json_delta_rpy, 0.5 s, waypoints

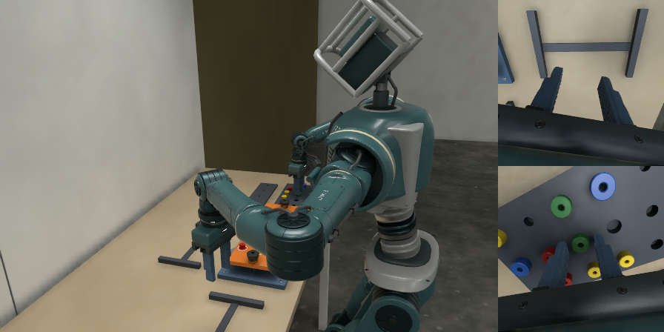R 384 -408 42, 0 2 -100, 7 100 2, 33. L 304 366 166, 0 0 -100, 12 99 0, 47. Base. Camera -129 1049 699, 42 -84 -34, -90 -44 -4

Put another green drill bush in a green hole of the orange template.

{"right": {"position": {"x": 0.4, "y": -0.5, "z": -10.3}}, "left": {"position": {"x": 0.0, "y": 0.0, "z": 0.2}}, "base": {"forward": 0.2, "left": 0.0, "turn_left": 0.0}}
